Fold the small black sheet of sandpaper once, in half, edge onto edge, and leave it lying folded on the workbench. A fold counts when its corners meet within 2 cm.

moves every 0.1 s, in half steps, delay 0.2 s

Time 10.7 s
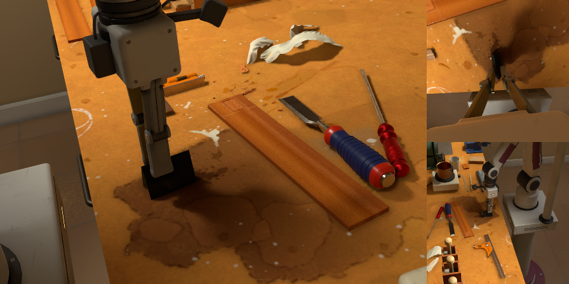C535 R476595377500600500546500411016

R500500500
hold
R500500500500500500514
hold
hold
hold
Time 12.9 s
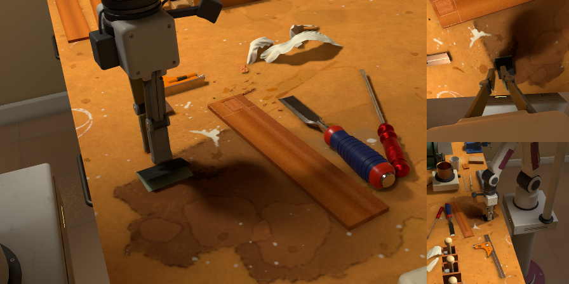C535 R474599389500600500547500412016

R500500500
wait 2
R502472497500500500520
R504444493500500500540
R509420484500500500540
R512416475500500500540
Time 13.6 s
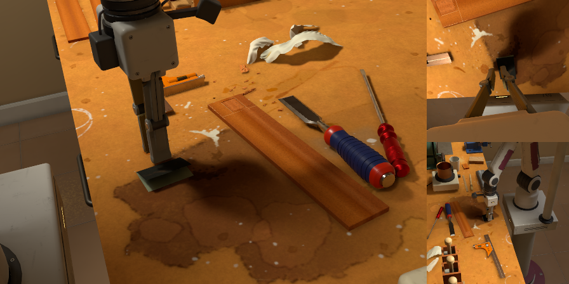C535 R474599389500600500547500411016

R515430469500500500540
R515448469500500500540
R512470479497500501540
R506486490497500501540
R502498497497500501540
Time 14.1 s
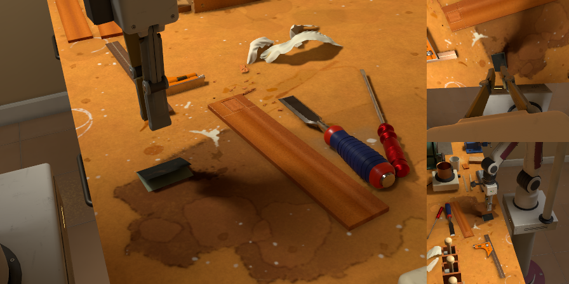C535 R476583385500600501547501411018

R500500500500500500540
R500500500500500500539
hold
hold
hold
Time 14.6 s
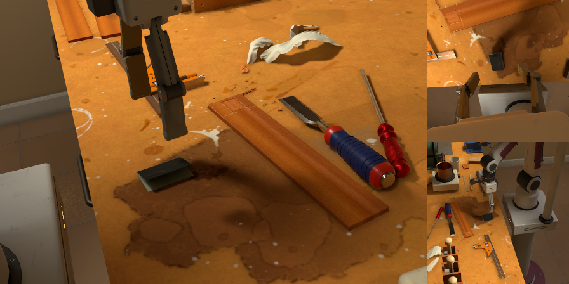C535 R477582383500600500547500412100

hold
hold
hold
hold
hold
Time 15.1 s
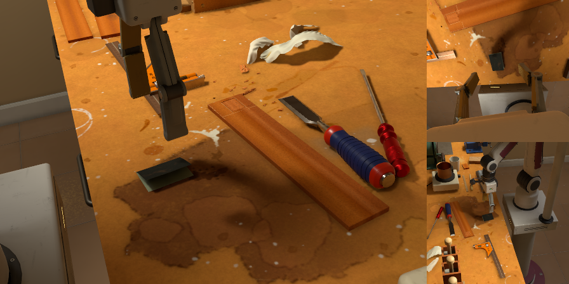C535 R477582383500600500547500411100

hold
hold
hold
hold
hold
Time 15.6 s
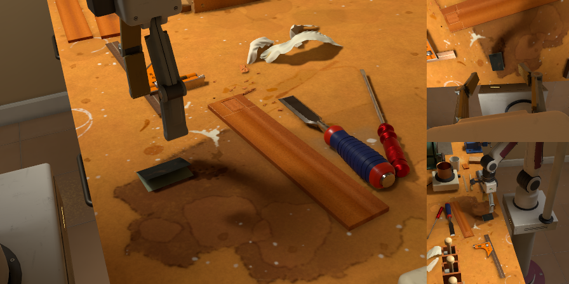C535 R477582383500600500547500411100

done
